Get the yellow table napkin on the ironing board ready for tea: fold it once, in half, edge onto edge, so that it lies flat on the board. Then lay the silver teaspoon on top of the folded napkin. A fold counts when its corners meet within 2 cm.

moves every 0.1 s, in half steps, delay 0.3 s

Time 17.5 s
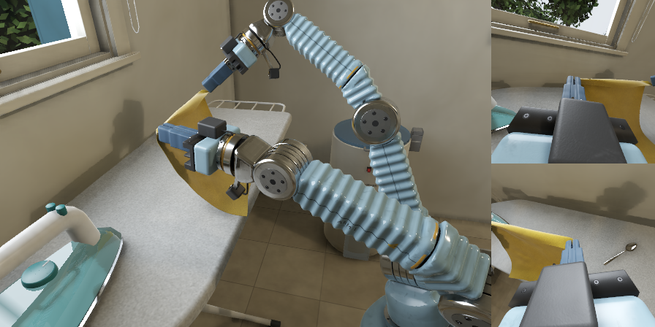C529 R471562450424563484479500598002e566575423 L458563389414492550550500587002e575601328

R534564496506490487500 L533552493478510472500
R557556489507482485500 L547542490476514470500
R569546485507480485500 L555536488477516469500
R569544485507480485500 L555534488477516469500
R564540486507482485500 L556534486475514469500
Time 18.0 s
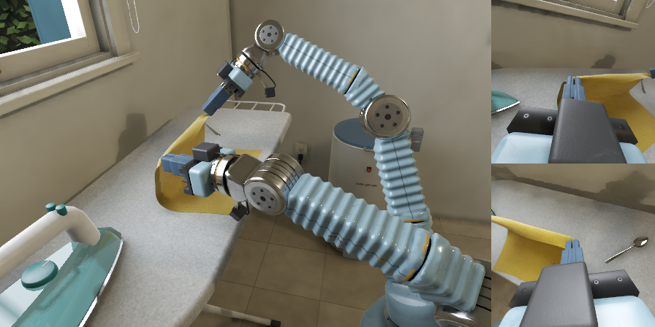C529 R474579450432571481472499596002e579576434 L461579389419517556557502582002e576599324

R557536489506484487500 L556534486475514469500
R549530491505488489500 L556532486476514470500
R540524493504490491500 L553528489480514473500
R527512496502492494500 L536518492486510481500
L518506495493504493500
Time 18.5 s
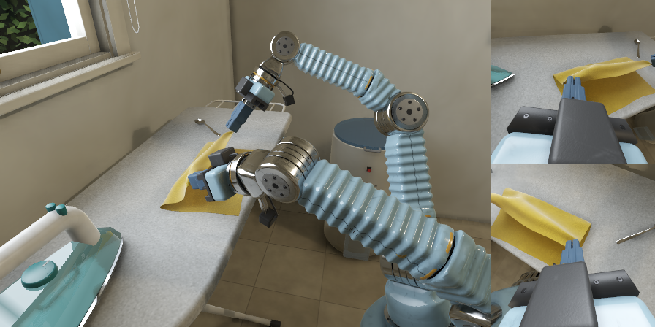C529 R488589447443578476459499591002e590579441 L474588387435548559568501574002e577597323

hold
hold
hold
hold
hold
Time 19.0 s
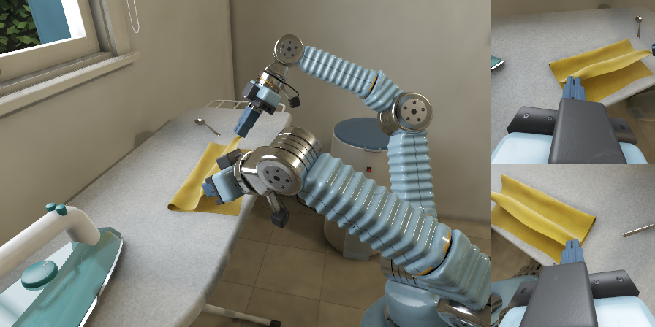C529 R491590446446580474456500590002e592580442 L478591386441556558571500571002e576599326

hold
hold
R529508492502492497500 L528504490492510495500
R552516486503486495500 L550512485486520489500
R560520484505484496500 L560516484482524484500
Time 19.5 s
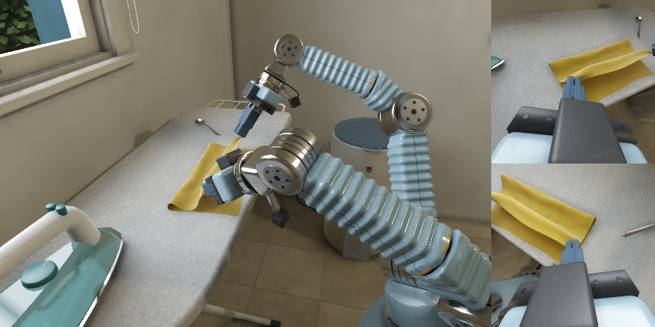C529 R491590446446580474456500590002e592580442 L478591386441556558571500571002e576599326

R551524488504486498500 L555520485482522484500
R531528492502490497500 L537528491484510488500
R518526495 L520528491487500491500
R507516497 L509518494
hold
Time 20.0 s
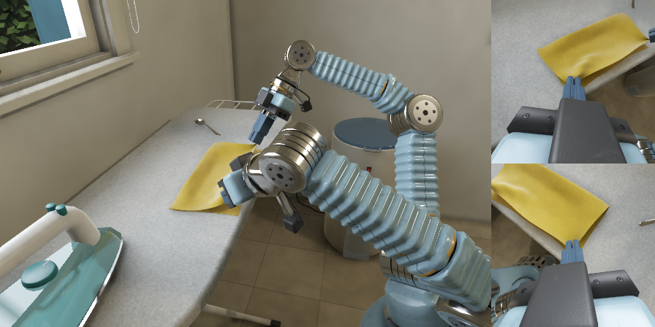C529 R501596443451582470447499585002e601583446 L488596384457569558581500559001e576598325

hold
hold
R504498500502500501527 L505496496500500500526
hold
hold
